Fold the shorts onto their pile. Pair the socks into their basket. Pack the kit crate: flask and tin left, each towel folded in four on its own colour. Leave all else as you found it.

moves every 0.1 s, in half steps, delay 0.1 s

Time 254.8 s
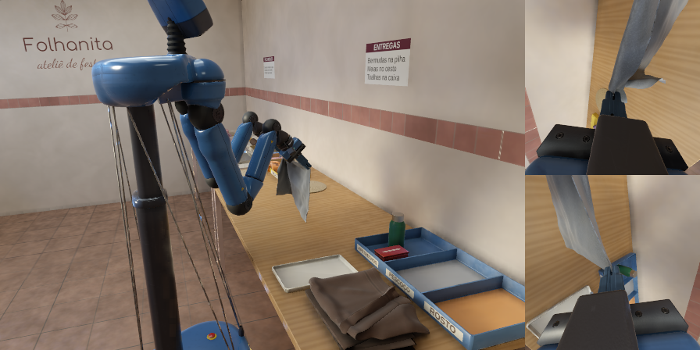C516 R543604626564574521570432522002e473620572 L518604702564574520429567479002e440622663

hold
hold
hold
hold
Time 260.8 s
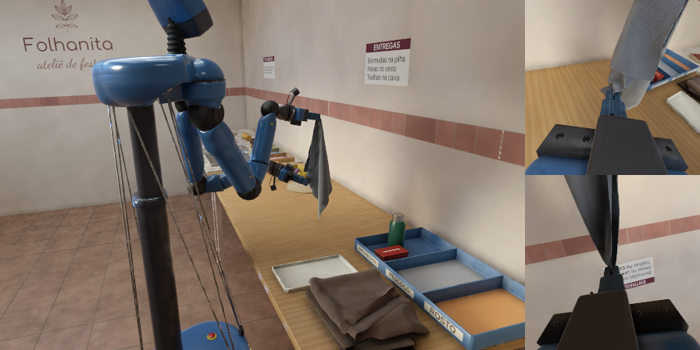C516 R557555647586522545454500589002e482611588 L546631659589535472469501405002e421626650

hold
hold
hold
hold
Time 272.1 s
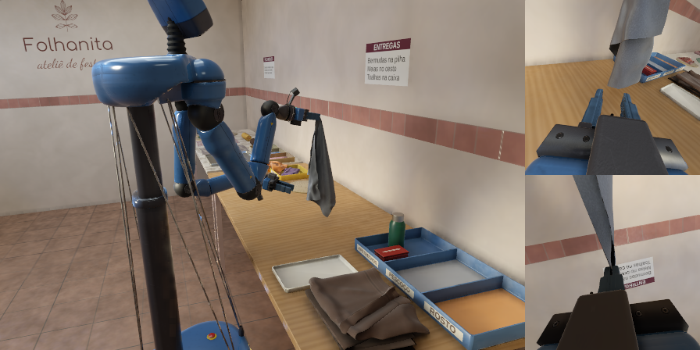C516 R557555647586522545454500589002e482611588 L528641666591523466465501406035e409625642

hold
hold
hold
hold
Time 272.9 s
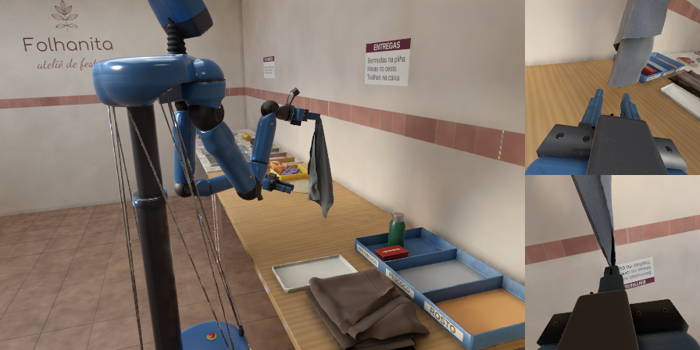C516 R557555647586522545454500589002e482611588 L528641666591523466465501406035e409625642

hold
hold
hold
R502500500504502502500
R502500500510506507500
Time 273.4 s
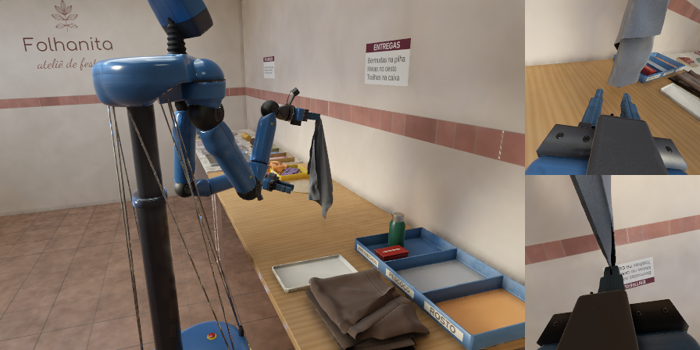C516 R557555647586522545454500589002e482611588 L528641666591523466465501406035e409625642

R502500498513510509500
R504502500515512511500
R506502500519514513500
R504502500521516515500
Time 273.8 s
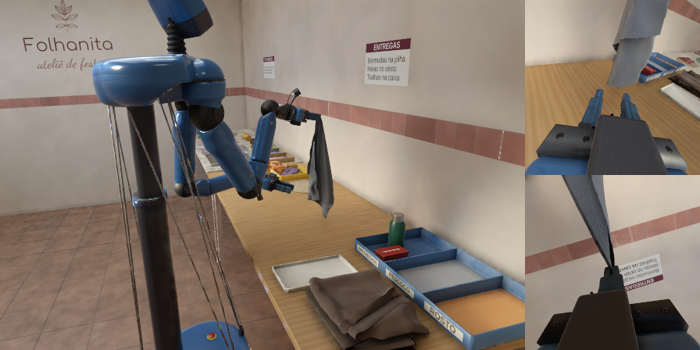C516 R557555647588523542460489591002e482610589 L528641666591523466465501406035e409625642

R504502498521518515500
R506500498523518515500
R506502500525518518500
R504502500525518518500
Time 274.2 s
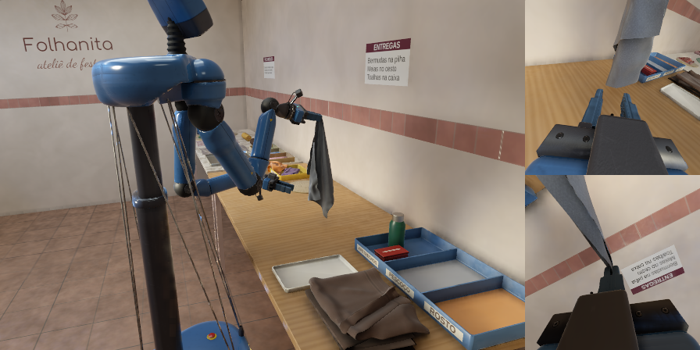C516 R559556647590527534474469592002e483608592 L528641666591523466465501406035e409625642

R504502500523518517500
R504504500523518517500
R504502500523518515500
R504502500523518515500
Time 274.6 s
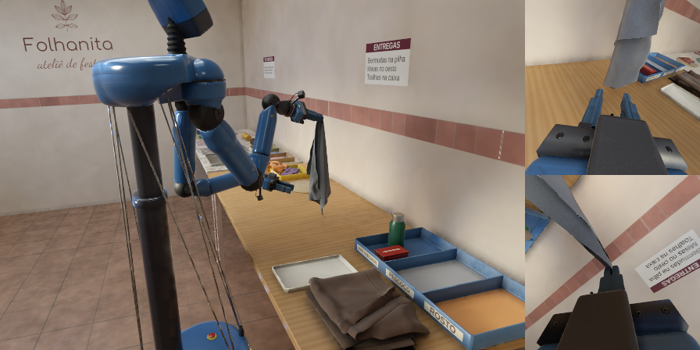C516 R560557647590534527492450586002e484604596 L528641666591523466465501406035e409625642

R506500498521518513500
R506500498521518509500
R504502498523518509500
R504502498523520509500
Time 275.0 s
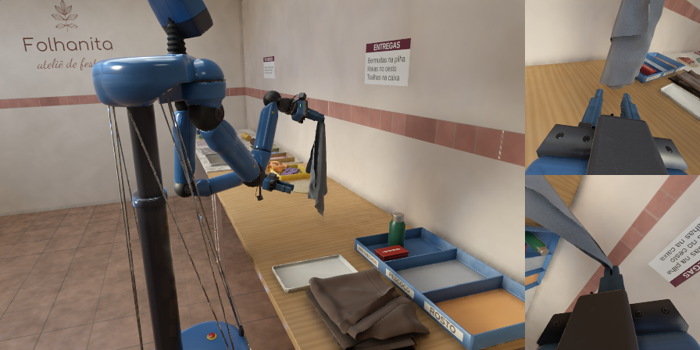C516 R561557647590538521509436577002e485601599 L528641666591523466465501406035e409625642

R506502498523522509500
R504502500523520509500
R504500500523520509500
R504500500523520511500
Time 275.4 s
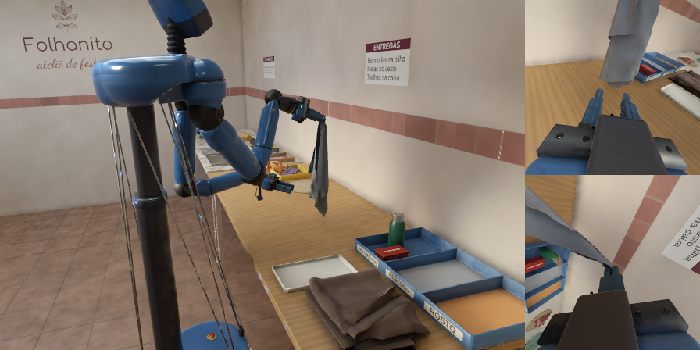C516 R562558647590542515525425561002e486599602 L528641666591523466465501406035e409625642

R506502500523520511500
R506502498521518509500
R506502498520518507500
R504502500520516507500
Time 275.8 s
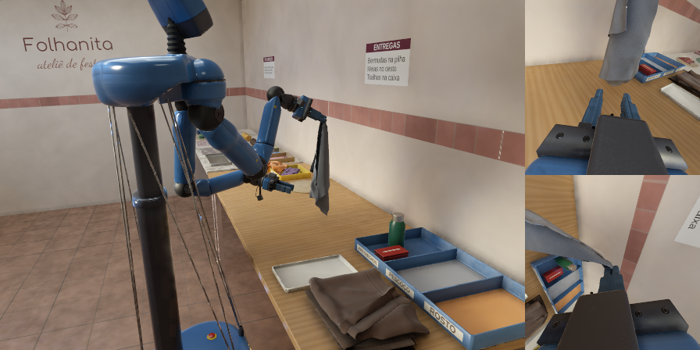C516 R563558647588547508541418540002e489595605 L528641666591523466465501406035e409625642

R504502500518514507500
R504502500516514507500
R502502498514512507500
R500498498510508505500
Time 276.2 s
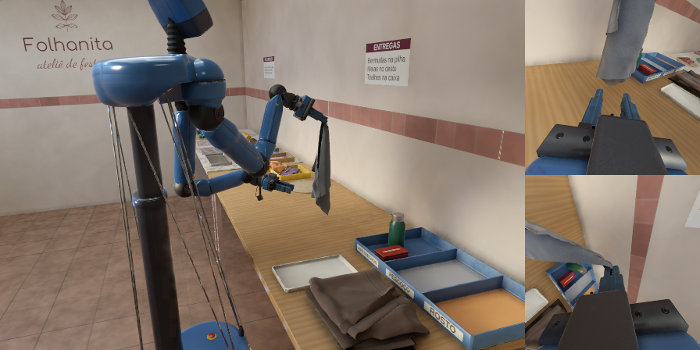C516 R564559648586551505548416526002e490593606 L528641666591523466465501406035e409625642

R500498500506504502500
hold
hold
hold
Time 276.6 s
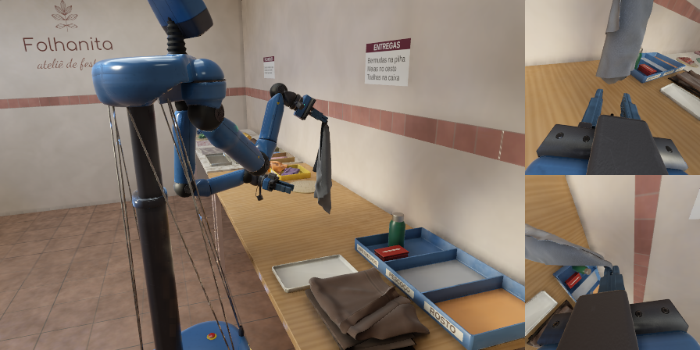C516 R564559647585552504551416520002e490592606 L528641666591523466465501406035e409625642

hold
hold
hold
hold
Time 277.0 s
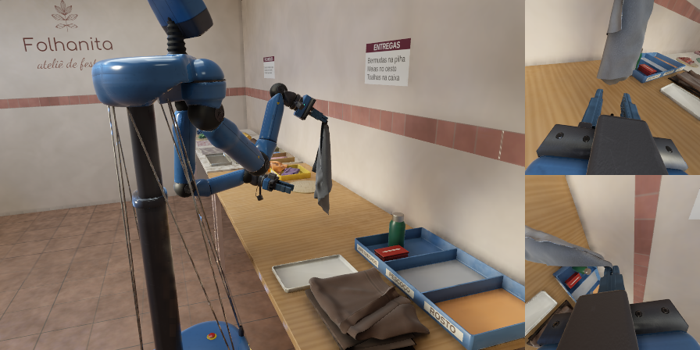C516 R564559648585552504551416520002e490592606 L528641666591523466465501406035e409625642

hold
hold
hold
hold
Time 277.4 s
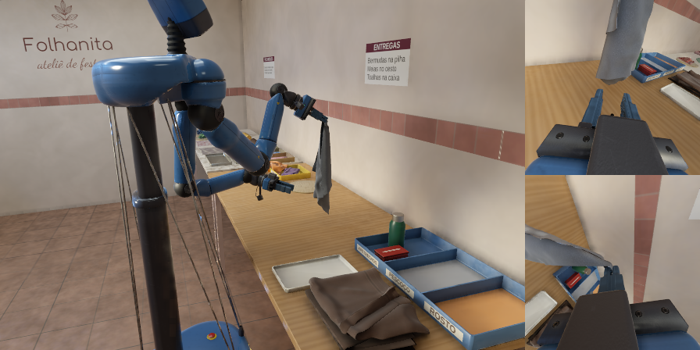C516 R564559648585552504551416520002e490592606 L528641666591523466465501406035e409625642

hold
hold
hold
hold
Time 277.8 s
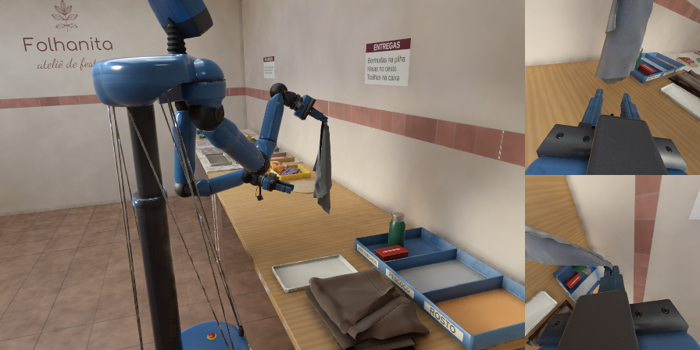C516 R564559648585552504551416520002e490592606 L528641666591523466465501406035e409625642

hold
hold
hold
hold
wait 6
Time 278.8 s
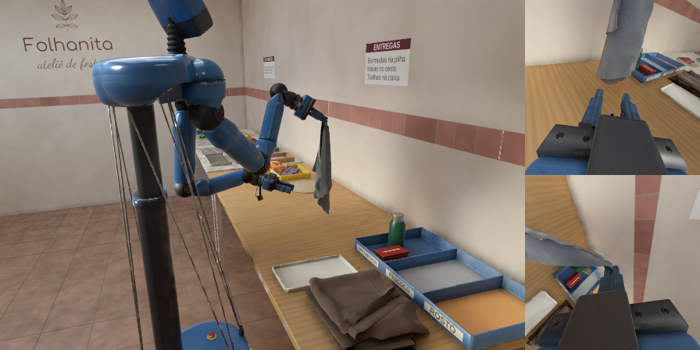C516 R564559648585552504551416520002e490592606 L528641666591523466465501406035e409625642

hold
hold
R500500500504504500500
R500500500510506501500
R500500500514508501500
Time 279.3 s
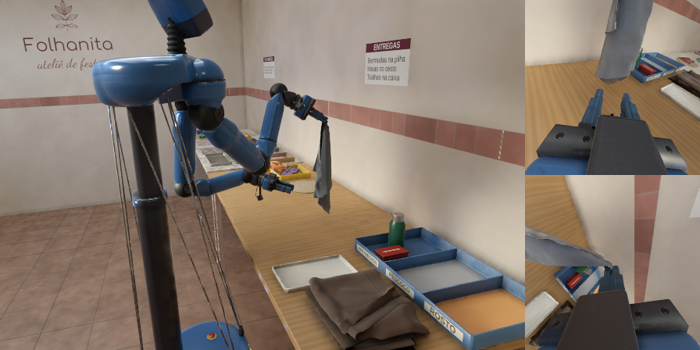C516 R564559648585552504551416517002e490592606 L528641666591523466465501406035e409625642

R500500500518510501500
R500500500520512501500
R500498498522512503500
R500498498524514504500
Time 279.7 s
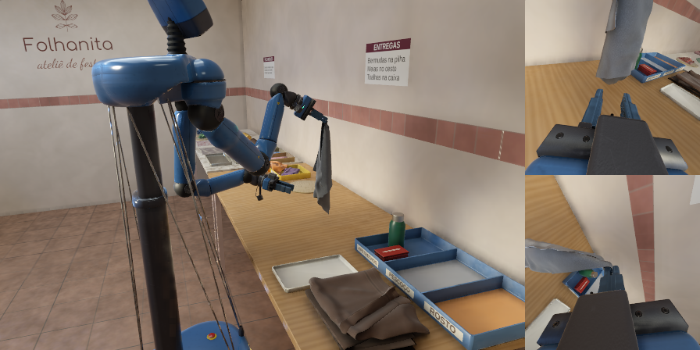C516 R565559648585553505553415501002e490592606 L528641666591523466465501406035e409625642

R502500500526516502500
R502500500528516502500
R500500500528516504500
R500500500528516504500
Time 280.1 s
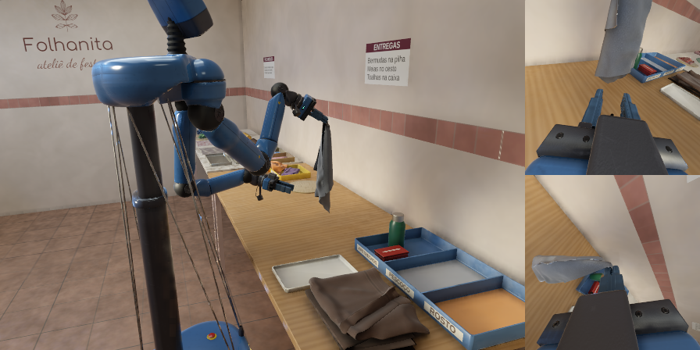C516 R565559648584554505553418478002e491592606 L528641666591523466465501406035e409625642

R500500500528518502500
R500500500530518502500
R500500500530518504500
R500500500528516504500
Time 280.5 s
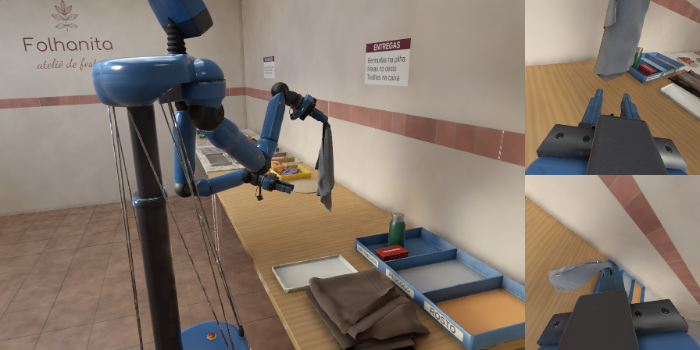C516 R565559648584554506550427453002e491592606 L528641666591523466465501406035e409625642

R500500500528516502500
R502500500528516502500
R502500500526516504500
R502500500526516504500
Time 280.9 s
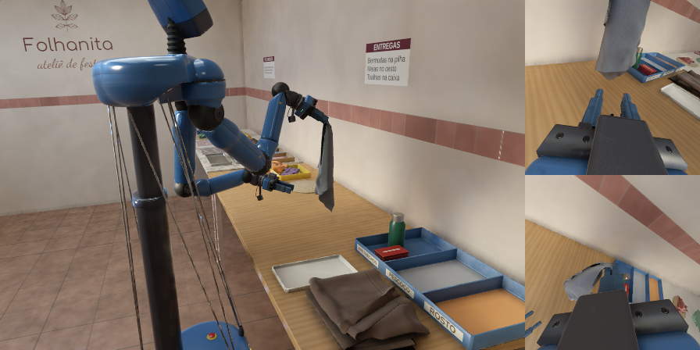C516 R566559648583555507544442431002e492592606 L528641666591523466465501406035e409625642

R502500500524516504500
R502500500526516504500
R500500500528518504500
R500500500528518504500
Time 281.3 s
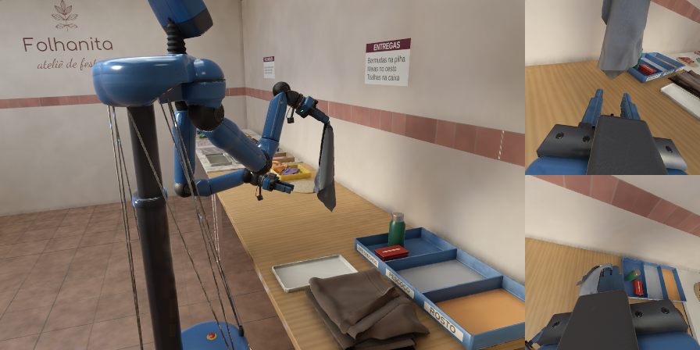C516 R566559648583556508536457417002e493592606 L528641666591523466465501406035e409625642

R500500500528518504500
R500500500528518504500
R500500500528518504500
R502500500528518504500
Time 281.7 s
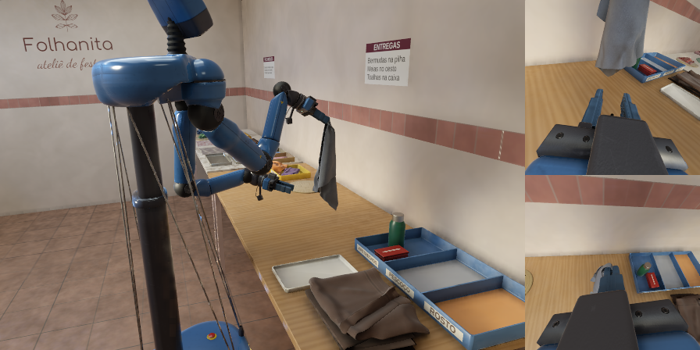C516 R566559648582557508523479405002e493592605 L528641666591523466465501406035e409625642

R502500500526518504500
R502500500526518504500
R500500500524516504500
R500500500524514504500
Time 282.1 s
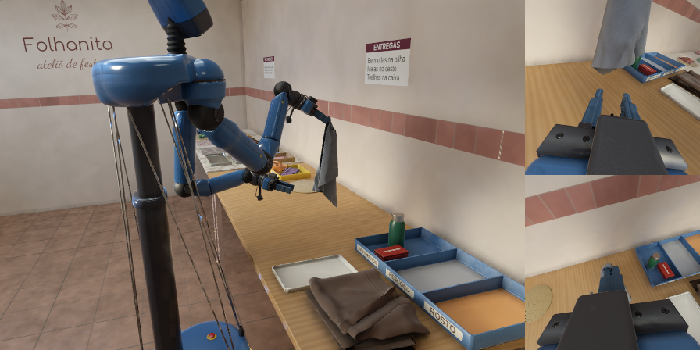C516 R567559648582557508512497401002e493591605 L528641666591523466465501406035e409625642

R500500500522514503500
R502500500520514503500
R502500500518512503500
R500500498514510503500
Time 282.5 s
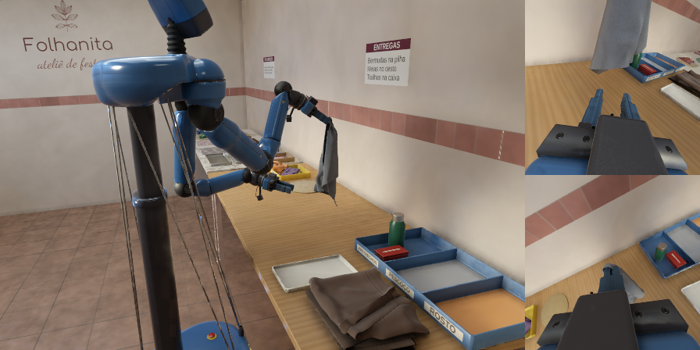C516 R567559648581558509501513401002e494591605 L528641666591523466465501406035e409625642

R500498498510508501500
R500498500506504500500
hold
hold
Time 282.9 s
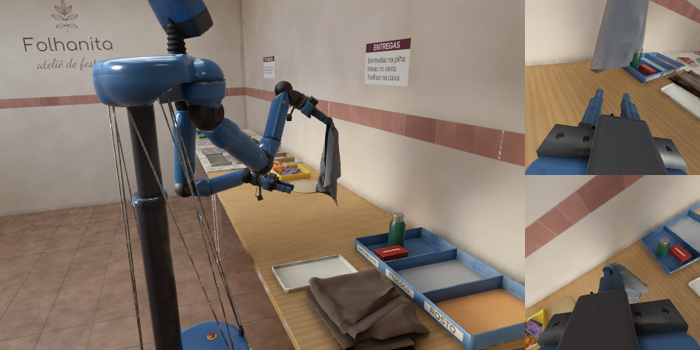C516 R567559648581559509496520402002e494591605 L528641666591523466465501406035e409625642

hold
hold
hold
hold
